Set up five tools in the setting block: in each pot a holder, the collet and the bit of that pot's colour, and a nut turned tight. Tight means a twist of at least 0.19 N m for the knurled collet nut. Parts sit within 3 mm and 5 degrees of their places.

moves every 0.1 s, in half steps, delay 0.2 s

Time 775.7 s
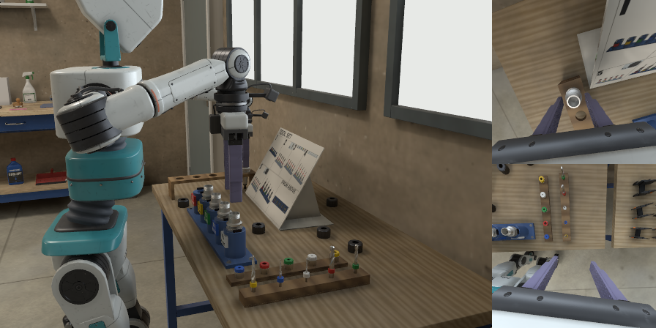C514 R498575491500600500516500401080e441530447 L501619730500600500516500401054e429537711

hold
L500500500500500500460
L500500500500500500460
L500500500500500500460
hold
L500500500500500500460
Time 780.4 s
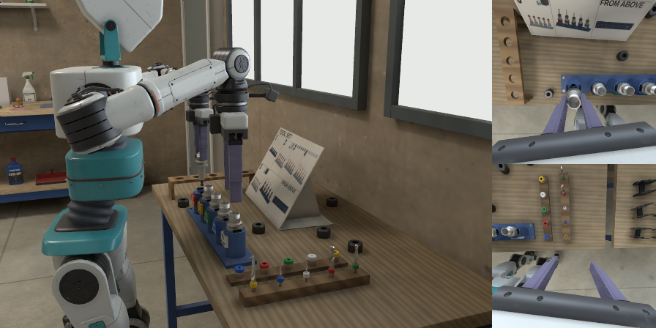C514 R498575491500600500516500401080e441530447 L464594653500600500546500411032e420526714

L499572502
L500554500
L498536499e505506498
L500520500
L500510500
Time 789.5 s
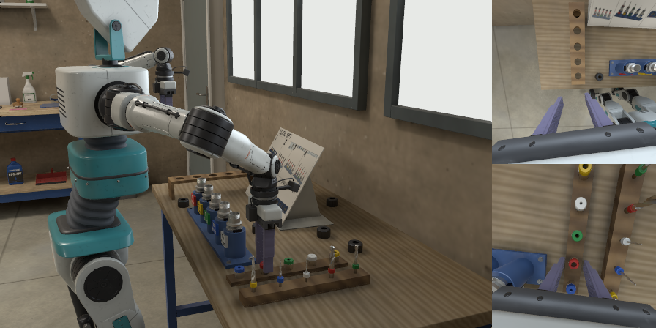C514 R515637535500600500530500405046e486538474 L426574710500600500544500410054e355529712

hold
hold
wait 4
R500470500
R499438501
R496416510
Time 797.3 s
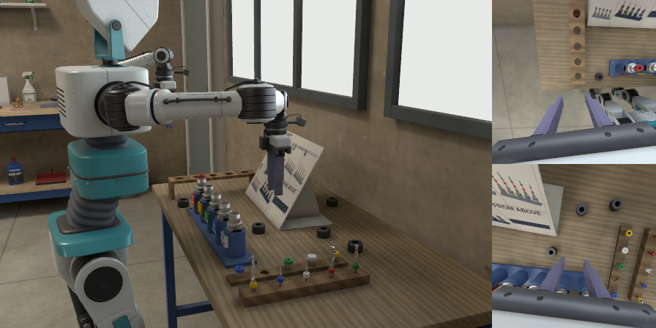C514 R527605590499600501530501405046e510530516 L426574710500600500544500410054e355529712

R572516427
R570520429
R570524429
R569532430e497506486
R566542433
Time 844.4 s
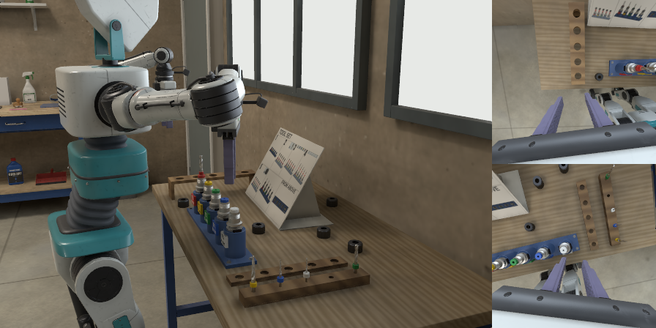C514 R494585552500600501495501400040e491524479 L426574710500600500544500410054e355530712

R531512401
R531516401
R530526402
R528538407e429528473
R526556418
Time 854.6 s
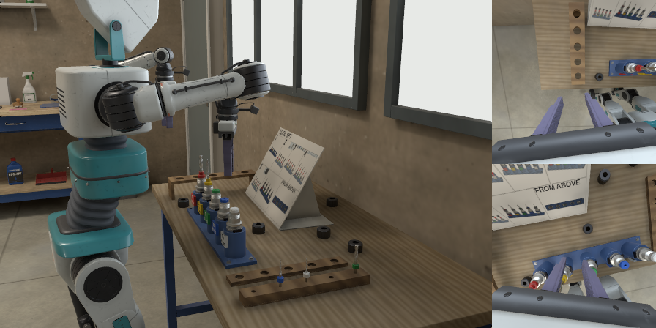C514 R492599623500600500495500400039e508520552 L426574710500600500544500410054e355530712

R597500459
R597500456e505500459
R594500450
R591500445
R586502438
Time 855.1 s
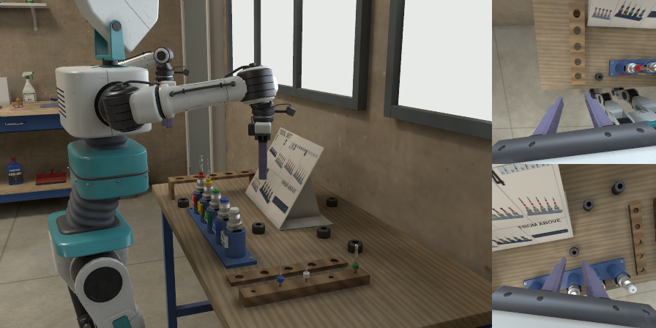C514 R519598611500600500495500400039e511522538 L426574710500600500544500410054e355530712

R582500434
R576500429
R572500422
R566500416
R560502414
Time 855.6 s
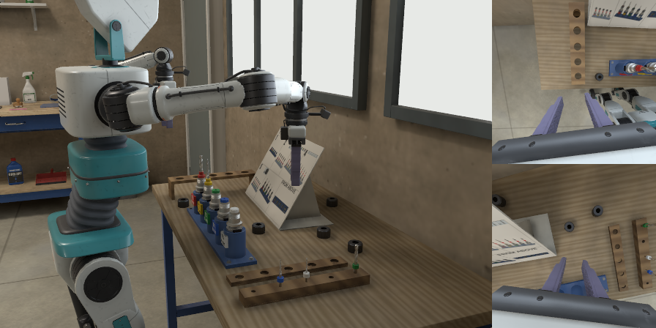C514 R542599593500600500495500400039e511524526 L426574710500600500544500410054e355530712

R553502410e491496451
R547500407
R542500403
R539502401
R537508401
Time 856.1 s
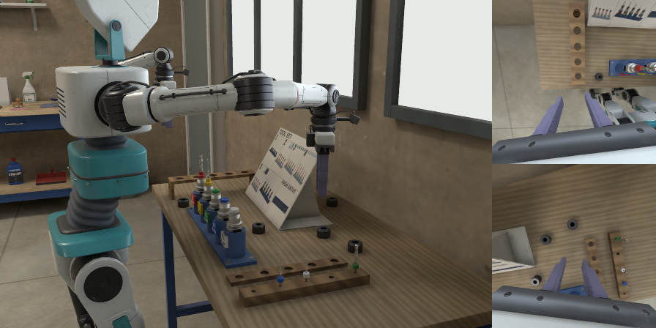C514 R557599568500600500495500400039e509525512 L426574710500600500544500410054e355530712

R535514402
R534524404
R533536408
R530554419
R524570432
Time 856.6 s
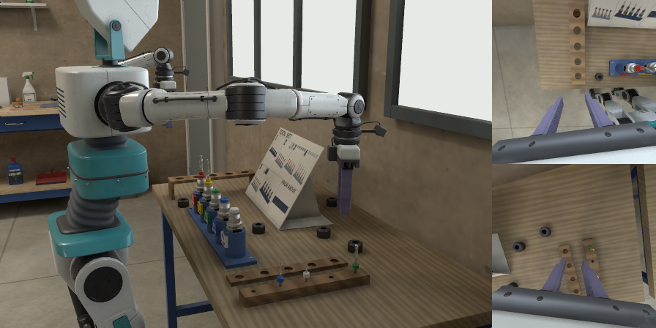C514 R567603541500600500495500400039e505528500 L426574710500600500544500410054e355530712

R515574457
R509568478
R504552493
R501532499
R500514500
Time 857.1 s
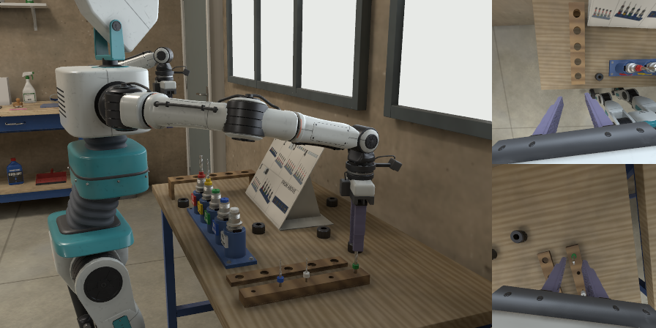C514 R572621527500600500495500400039e505536499 L426574710500600500544500410054e355530712

hold
hold
hold
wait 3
R501522501
R503540503
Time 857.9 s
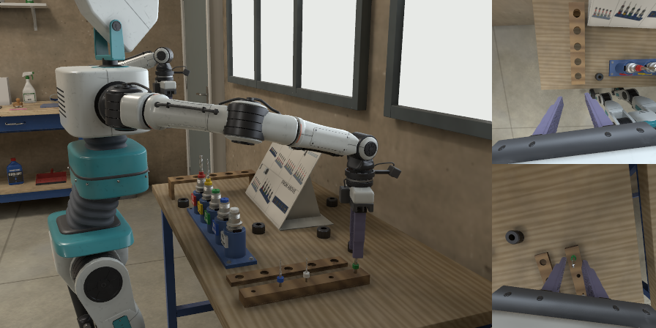C514 R572624527500600500495500400039e505538499 L426574710500600500544500410054e355530712

R501542501
R501534501
R500522500e503504508
R500512500
R501504501
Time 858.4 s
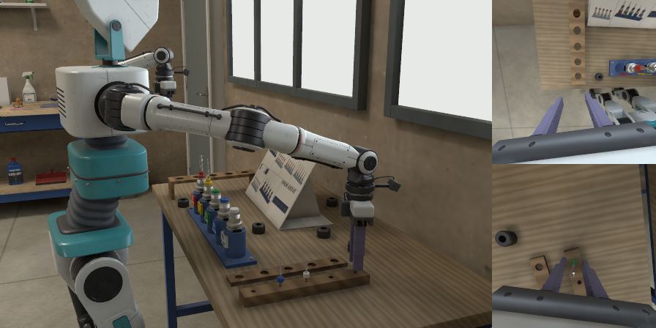C514 R572633528500600500495500400039e506542502 L426574710500600500544500410054e355530712

hold
R500500500
R500500500500500500461
hold
hold
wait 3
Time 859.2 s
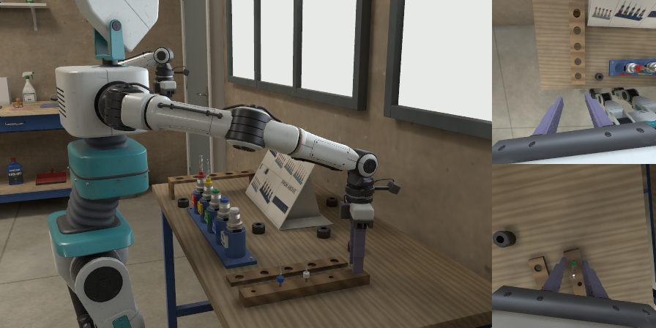C514 R573634528500600500495500400036e506542503 L426574710500600500544500410054e355530712

hold
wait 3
R500470500
R499436501
R493412505
R485402511
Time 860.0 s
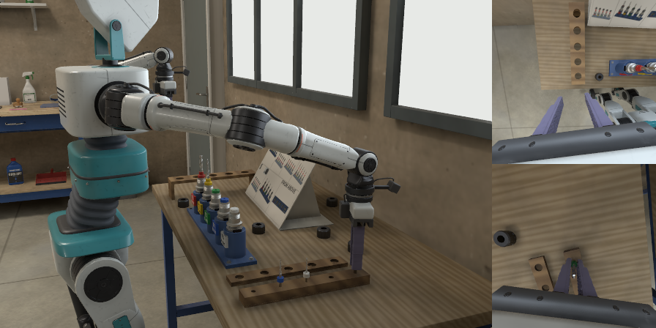C514 R573632528500600500495500400014e506541502 L426574710500600500544500410054e355530712

R471404525
R458412537
R444424549
R435438557
R428454564e491478489
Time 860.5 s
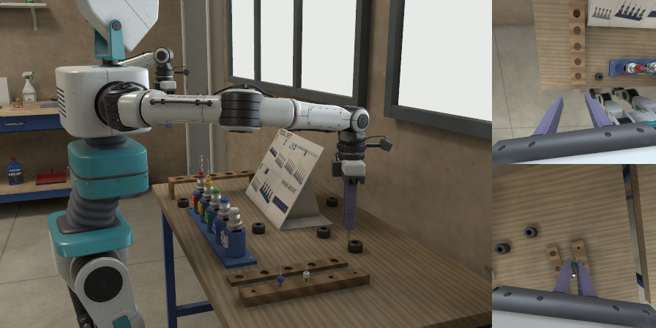C514 R566607533501600500495500400014e502530494 L426574710500600500544500410054e355530712

R424464569e496480496
R420474570e499484501
R418480572
R418486572
R418488574
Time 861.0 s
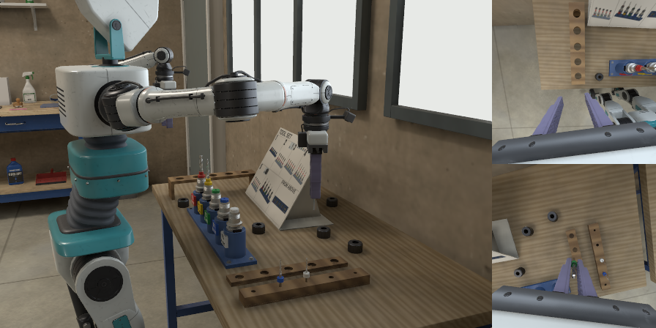C514 R546594550501600500495500400014e500524491 L426574710500600500544500410054e355529712

R418490574
R418492574e516484536
R418492572e516478542
R418492572
R418492572
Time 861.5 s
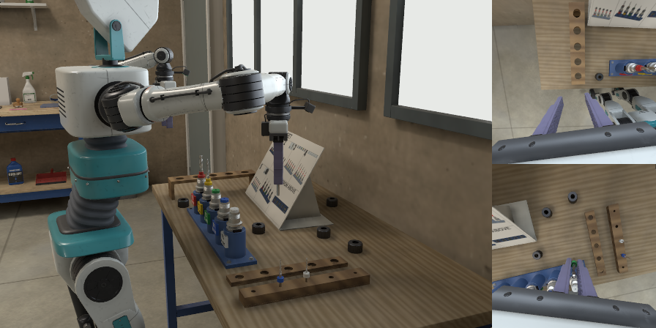C514 R524590571501600500495500400014e503521498 L426574710500600500544500410054e355530712

R418494572
R420494573
R418494572
R418496572e505480586
R421500569e500480586
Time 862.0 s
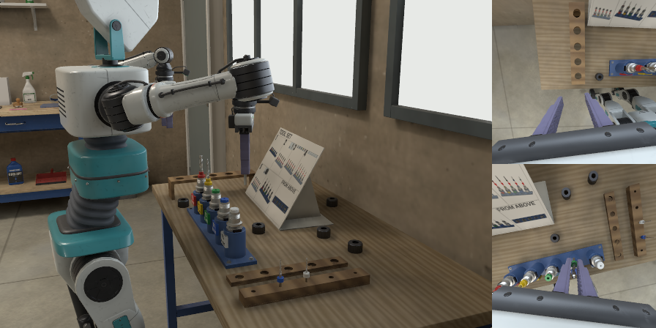C514 R501589590501600499495499400014e509516516 L426574710500600500544500410054e355529712

R431506561
R444512549
R470520527
R492522509
R500516500
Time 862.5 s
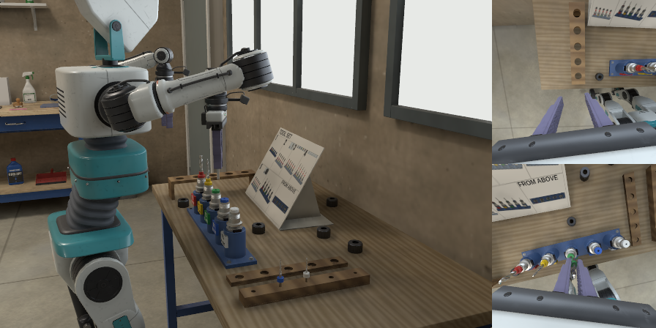C514 R481590608500600499495499400014e509513539 L426574710500600500544500410054e355530712

hold
hold
hold
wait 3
R501516501
R501532501
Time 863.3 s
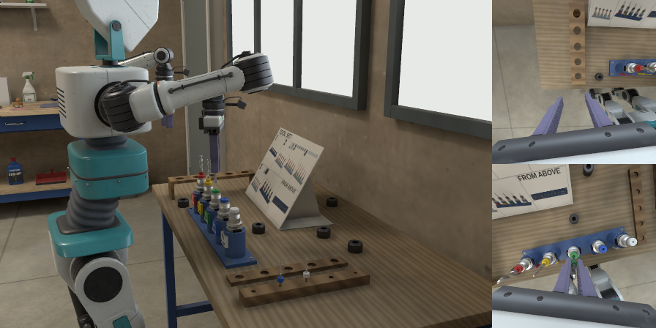C514 R480593609500600500495500400014e509515540 L426574710500600500544500410054e355530712

R500532500
R500522500
R500510500
hold
R500500500
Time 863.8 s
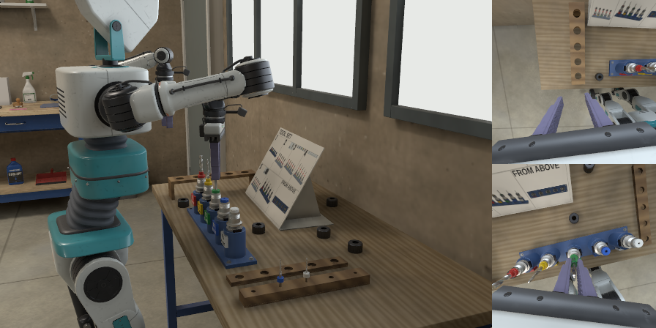C514 R480599609500600500495500400014e510518541 L426574710500600500544500410054e355530712

hold
R500502500
R500510500
R500518500
R500526500
R500530500
R500524500
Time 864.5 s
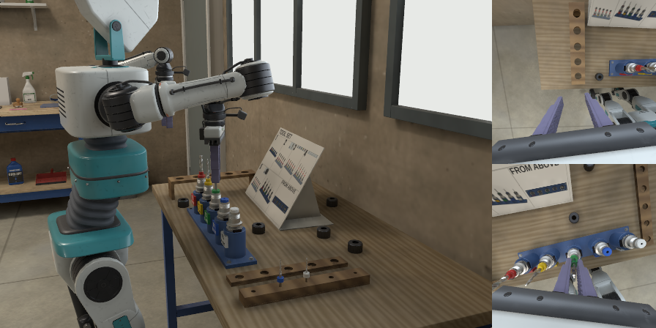C514 R480601609500600500495500400014e510519542 L426574710500600500544500410054e355530712

R500516500500500500526
R500508500
hold
hold
hold
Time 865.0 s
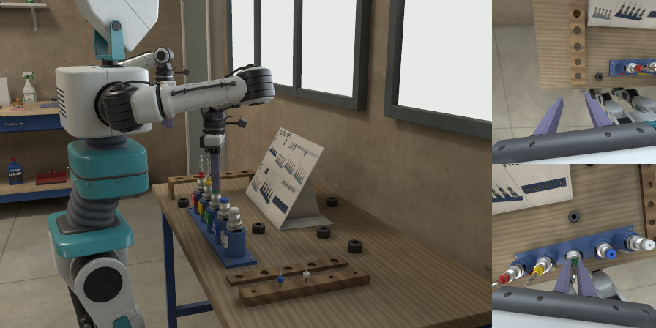C514 R480607609500600500495500400014e510522542 L426574710500600500544500410054e355530712

hold
hold
hold
hold
hold
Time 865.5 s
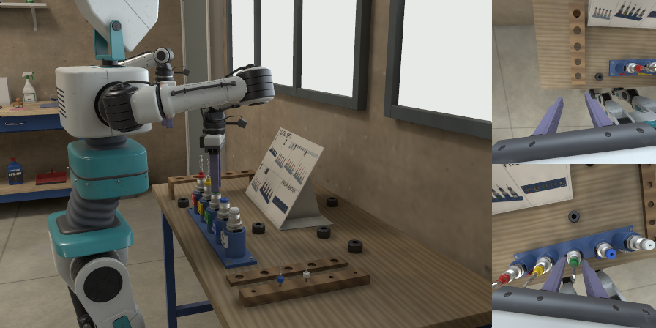C514 R480607609500600500495500400040e510522542 L426574710500600500544500410054e355530712

R500470500e498478493
R501438499e495464490
R503416494e494458483
R505406486e492452473
R514412467
R524428444
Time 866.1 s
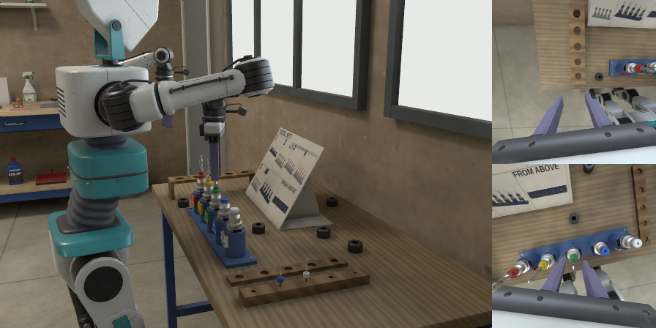C514 R480595608500600500495500400040e509516540 L426574710500600500544500410054e355529712

R535460423
R540490412
R541512408
R541524408e481526399
R541530408e473528399
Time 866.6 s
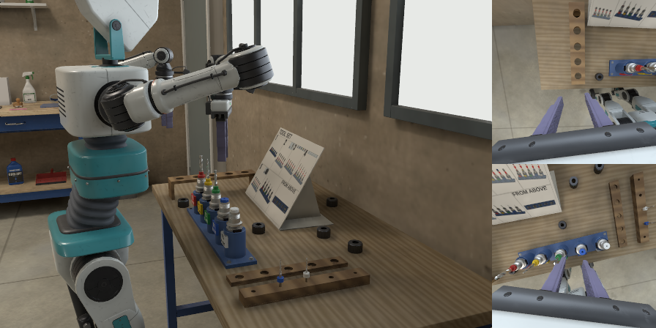C514 R488580592500600501495501400040e508511519 L426574710500600500544500410054e355529712

R540532409e467534405
R541532410e460534407
R541532410
R540530409
R541530408
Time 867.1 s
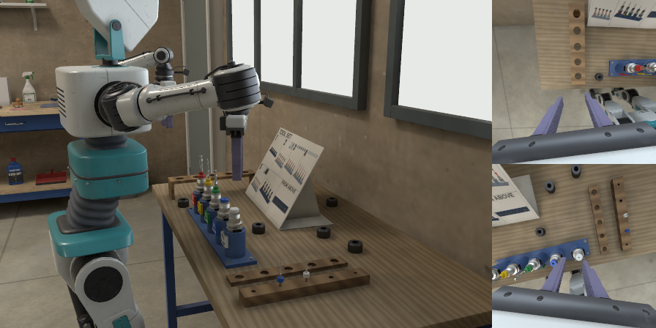C514 R499588566500600501495501400040e499520491 L426574710500600500544500410054e355530712

R543530409
R541530410
R540530409
R540532409
R540538412
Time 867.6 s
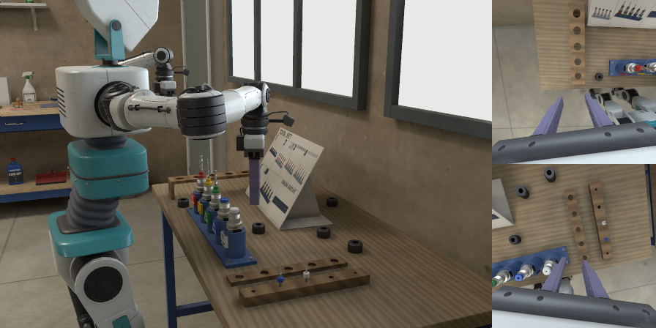C514 R511596541500600500495500400040e483530471 L426574710500600500544500410054e355530712

R539544416
R535556423
R530568435
R519572455
R510566477
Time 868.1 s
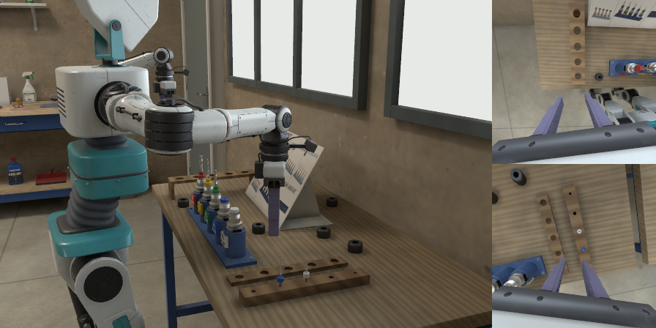C514 R521608517499600500495500400040e470535462 L426574710500600500544500410054e355530712

R505550491
R503532500
R500514500
R500504500
hold
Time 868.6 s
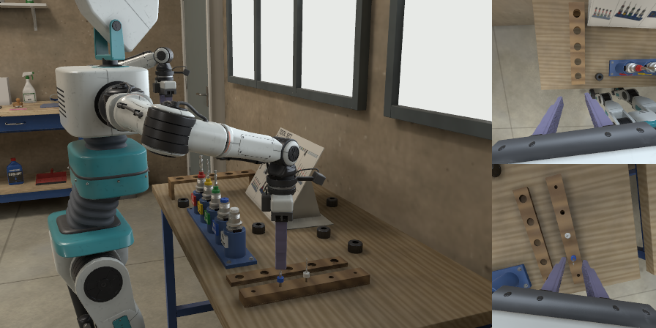C514 R524624511500600500495500400040e471535462 L426574710500600500544500410054e355530712

hold
hold
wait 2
R499520501
R499538501
R500542500
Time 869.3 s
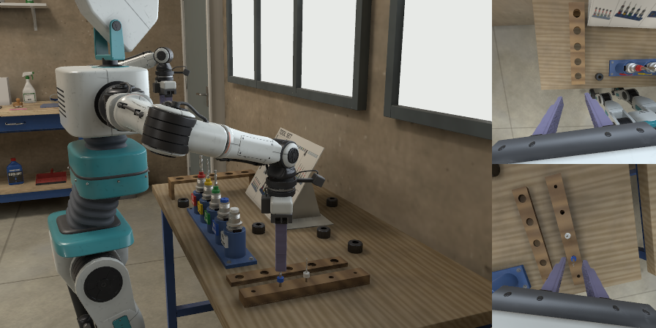C514 R524625511500600500495500400040e471535462 L426574710500600500544500410054e355530712

R500534500
R500522500
R500512500
hold
hold
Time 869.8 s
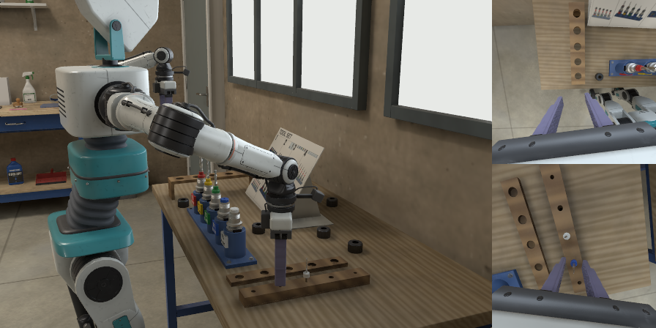C514 R524634511500600500495500400040e474536464 L426574710500600500544500410054e355530712

R500500500500500500460
hold
hold
hold
hold
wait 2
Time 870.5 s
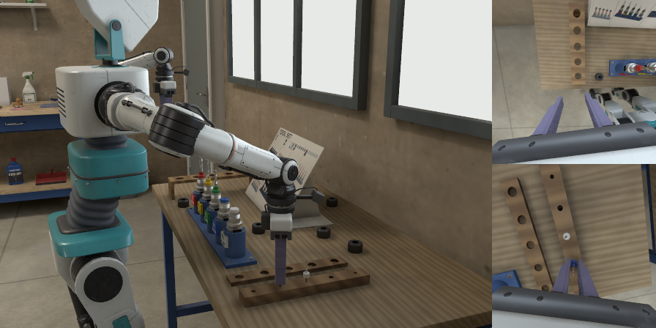C514 R524634511500600500495500400015e474536464 L426574710500600500544500410054e355530712

hold
R500472500
R500442503
R497420506
R493410510
R488408522
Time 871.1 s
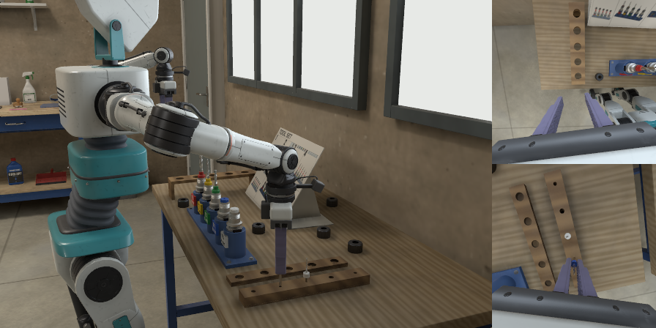C514 R524626511500600500495500400014e472535463 L426574710500600500544500410054e355530712

R483410536
R477420549
R470432562
R466442572
R464450578
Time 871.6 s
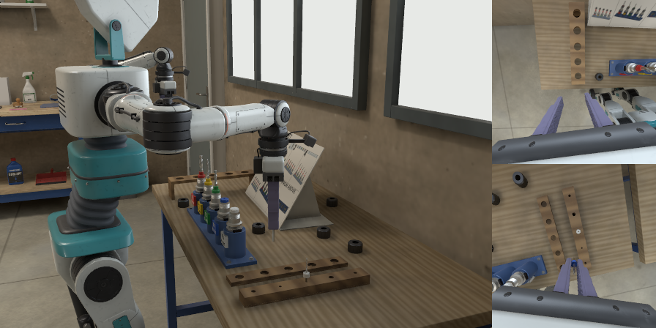C514 R519602520501600500495500400014e470534462 L426574710500600500544500410054e355530712

R461460581e547478532 Le501500499
R458468584e550468540
R459474587
R459480587
R457482588
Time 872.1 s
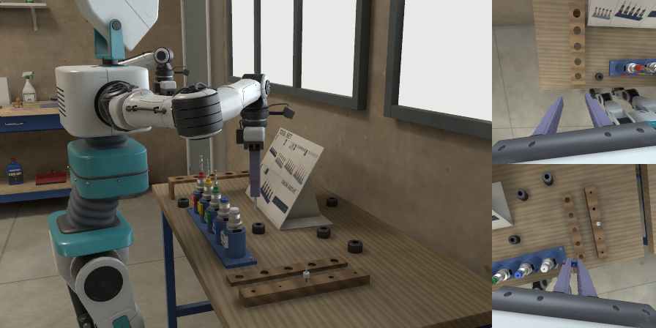C514 R509590543501600499495499400014e483529471 L426574710500600500544500410054e355530712

R456486590
R457488591
R459490590e546468586
R457496588e539468587
R459504587e534476591
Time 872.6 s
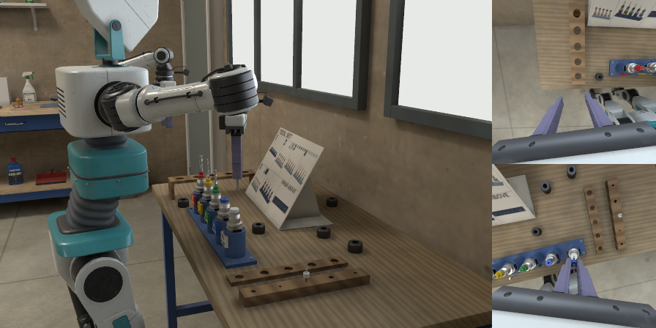C514 R497585567500600499495499400014e499521490 L426574710500600500544500410054e355530712

R466518572e526490578
R477530552
R487532526
R496528507
R500516500
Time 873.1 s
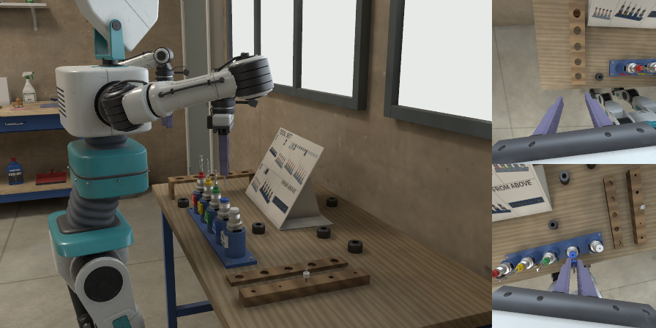C514 R488590586500600499495499400014e508516514 L426574710500600500544500410054e355530712

hold
hold
hold
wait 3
R500518500
R500534500
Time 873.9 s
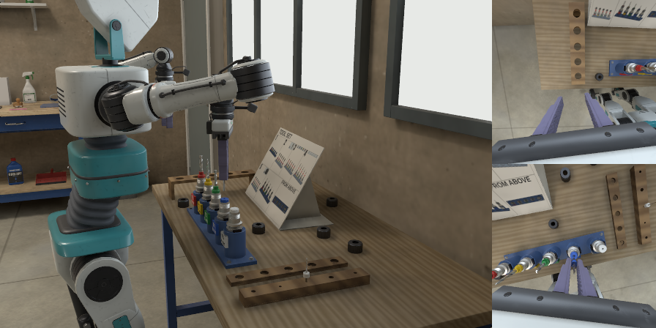C514 R487592586500600500495500400014e508517515 L426574710500600500544500410054e355530712

R500532500
R500522500
R500510500
R500504500
hold
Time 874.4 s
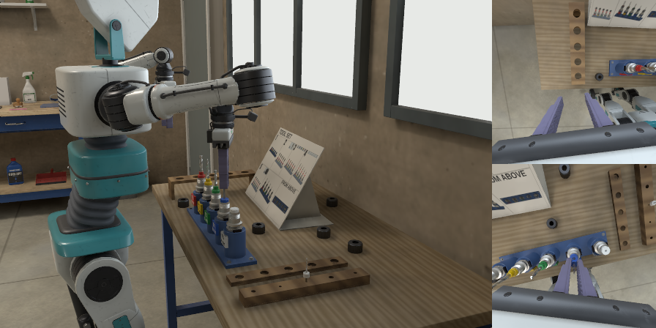C514 R487599586500600500495500400014e509521515 L426574710500600500544500410054e355530712

hold
R500508500
R500518500
R500528500
R500530500
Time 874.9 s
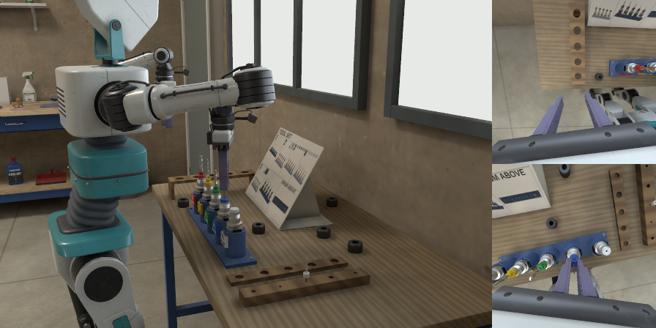C514 R487601586500600500495500400014e509521515 L426574710500600500544500410054e355530712

R500524500
R500516500501500499526
hold
hold
hold
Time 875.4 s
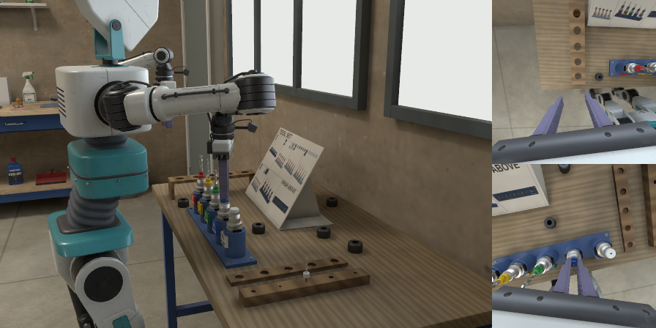C514 R487607586500600500495500400014e510525516 L426574710500600500544500410054e355530712

hold
hold
hold
hold
hold
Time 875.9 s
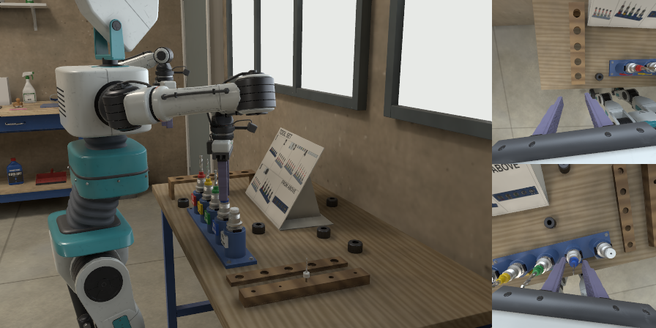C514 R487607586500600500495500400040e510525516 L426574710500600500544500410054e355530712

hold
R508478497e497484489
R521458489e492474476
R548466474
R575488460
R587504452
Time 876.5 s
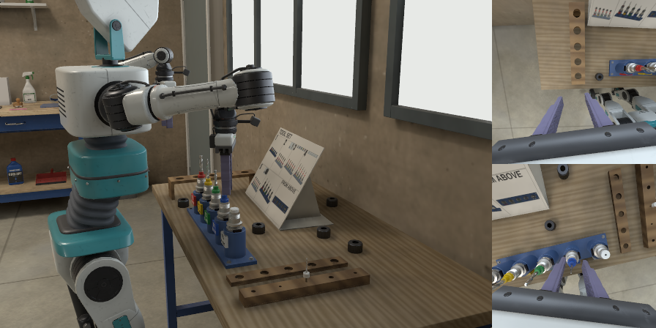C514 R491601585501600500495500400040e509522514 L426574710500600500544500410054e355530712

R587510452
R584514450
R581516444
R575516439
R569516430e478506461
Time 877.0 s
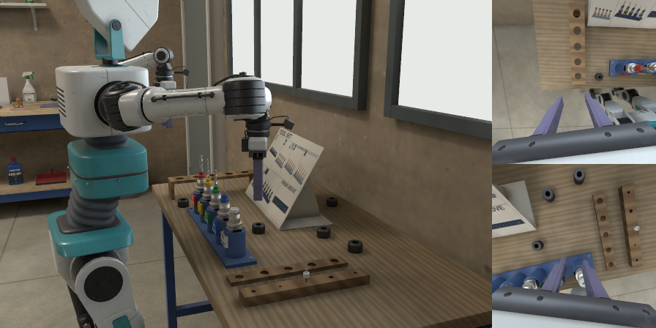C514 R514603571500600500495500400040e504525498 L426574710500600500544500410054e355530712

R560516422
R553514418
R541516413
R534516409
R528516407
